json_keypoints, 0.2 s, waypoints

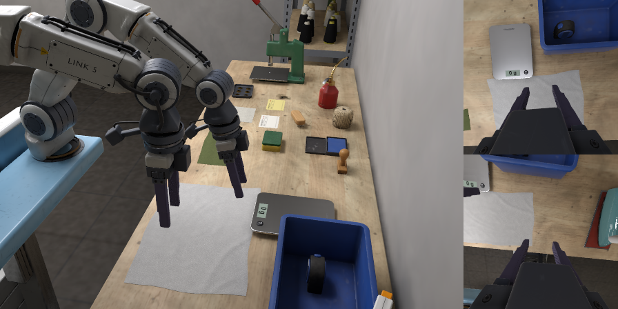R 685 -91 1168, 0 0 -100, 2 -100 0, 49. L 780 125 1082, 24 0 -97, 3 -100 1, 48. Camera 903 -640 1651, -16 83 -53, 98 19 0
{"right": {"points": [685.5, -90.5, 1288.4, 684.2, -56.2, 1168.3, 685.6, -125.2, 1168.5]}, "left": {"points": [751.7, 124.3, 1199.0, 781.0, 90.6, 1082.5, 778.9, 158.6, 1082.2]}}

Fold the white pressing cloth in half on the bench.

{"right": {"points": [714.6, -59.7, 1256.1, 714.2, -26.6, 1136.1, 716.0, -93.0, 1136.1]}, "left": {"points": [695.7, 149.5, 1191.0, 714.3, 116.0, 1072.3, 711.6, 183.9, 1072.2]}}
